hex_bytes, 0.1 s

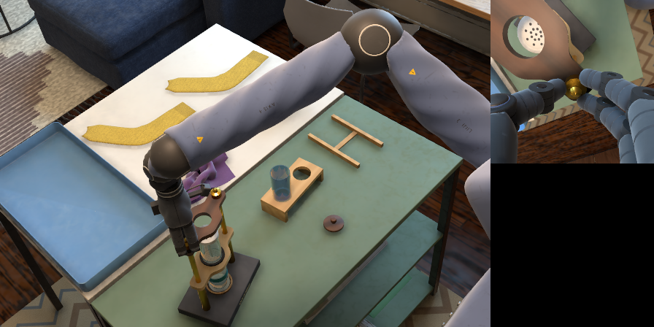R -283 1243 918, 0 100 1, 29 1 -96, 13, tips 0 -18 176, 15 17 178, -15 17 177. Camera 1576, -8 73 67, 99 11 0

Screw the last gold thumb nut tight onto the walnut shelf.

8008008008007FF7B6FFF800800800800800800800800800
